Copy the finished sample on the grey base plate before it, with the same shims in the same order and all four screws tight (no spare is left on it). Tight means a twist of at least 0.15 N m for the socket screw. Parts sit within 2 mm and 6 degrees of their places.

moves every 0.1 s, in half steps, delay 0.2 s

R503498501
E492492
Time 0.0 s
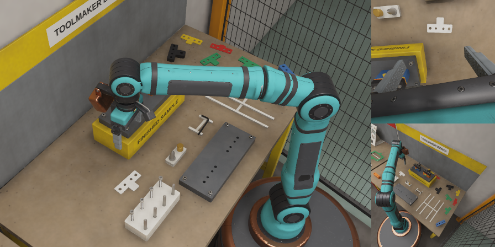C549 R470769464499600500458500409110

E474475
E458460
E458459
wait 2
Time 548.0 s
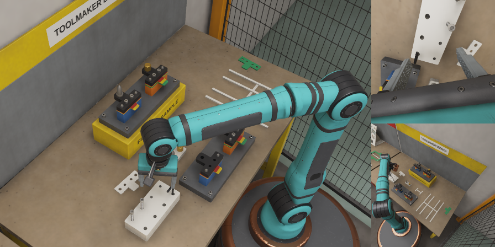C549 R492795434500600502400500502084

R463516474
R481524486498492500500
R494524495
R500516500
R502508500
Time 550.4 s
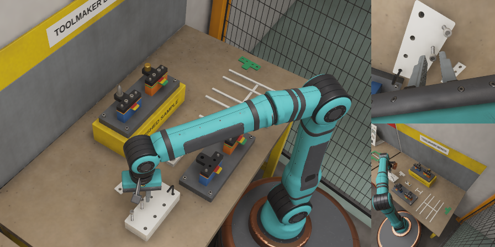C549 R482803427499600501401499489024

hold
hold
hold
R502496500500500500476
hold
hold
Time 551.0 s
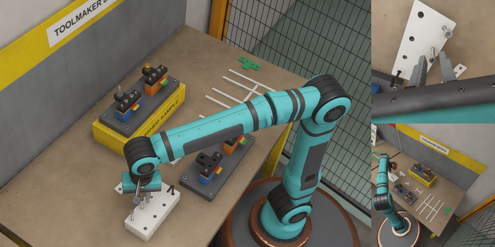C549 R482804427499600501401499489024

hold
R504498502
hold
hold
R502498500
hold
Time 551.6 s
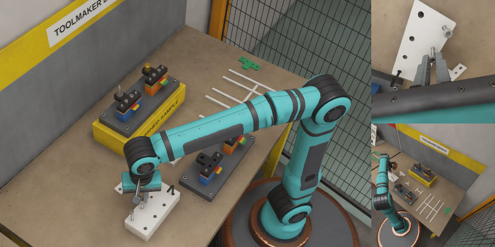C549 R482804427499600501401499489012

hold
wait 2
R502492500
R504488498
R504484500
R504484502
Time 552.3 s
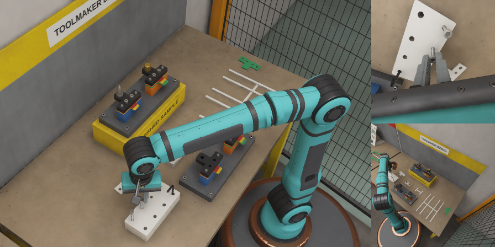C549 R482804427499600501401500489012

R504484502
R504484502
R504482500
R504482500
R502482500
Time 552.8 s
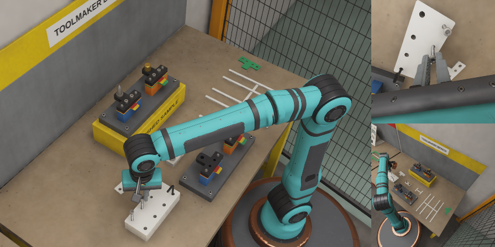C549 R482801427499600501401499489012

R502484500
R502484498
R502486498
R502484498
R502484500
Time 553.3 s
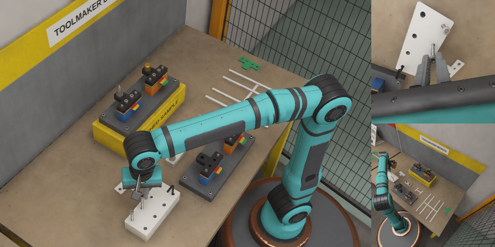C549 R482798427499600501401499489012

R502482502
R502482502
R502482502
R502484500
hold
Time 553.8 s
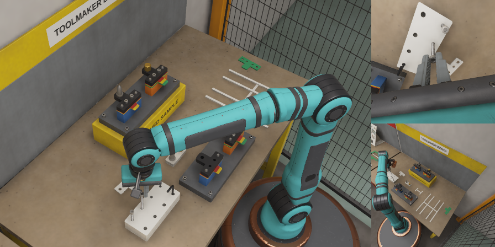C549 R482795427499600501401499489012

hold
R504496500
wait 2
R502486502
R502472502
R502452500
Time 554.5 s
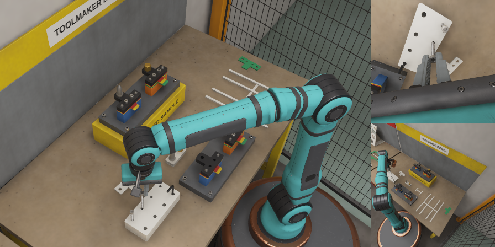C549 R482793427499600501401499489012

R504438498
R511422505
R521416514
R545436531
R569466544
